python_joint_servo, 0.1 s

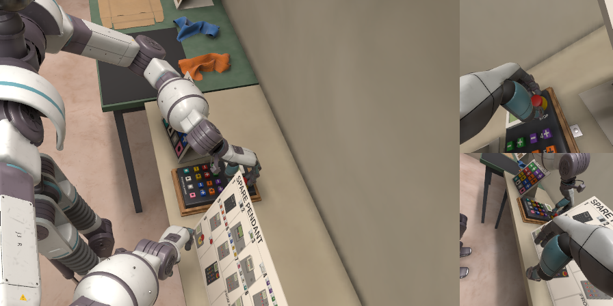R joints 31 90 -73 133 49 -16 3, 310 -293 877, 4 5 -100, 58 81 6, 70, tips 21 13 153, 30 103 155, 6 104 155. L joints 53 26 -79 109 14 -88 83, 569 -45 853, 0 -1 -100, -100 -10 0, 30, tips 22 -33 153, 34 -83 155, 9 -85 154. Torso joints 570. Base. Camera 275 -1005 2094, 17 65 -74, 97 -24 1
right.servo_j([0.534, 1.566, -1.278, 2.328, 0.860, -0.286, 0.047])
right.gripper.move(0.070)
right.move_thumb(0.021, 0.013, 0.153)
right.move_index(0.030, 0.103, 0.155)
right.move_middle(0.006, 0.104, 0.155)
left.servo_j([0.921, 0.458, -1.377, 1.895, 0.237, -1.527, 1.449])
left.gripper.move(0.030)
left.move_thumb(0.022, -0.033, 0.153)
left.move_index(0.034, -0.083, 0.155)
left.move_middle(0.009, -0.085, 0.154)
torso.move(0.570)
base.move(0.000, 0.000, 0.000)

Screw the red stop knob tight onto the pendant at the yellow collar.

right.servo_j([0.535, 1.566, -1.278, 2.329, 0.858, -0.287, 0.050])
left.servo_j([0.935, 0.489, -1.391, 1.907, 0.262, -1.442, 1.366])
left.gripper.move(0.017)
left.move_thumb(0.022, -0.045, 0.150)
left.move_index(0.033, -0.075, 0.153)
left.move_middle(0.009, -0.078, 0.152)
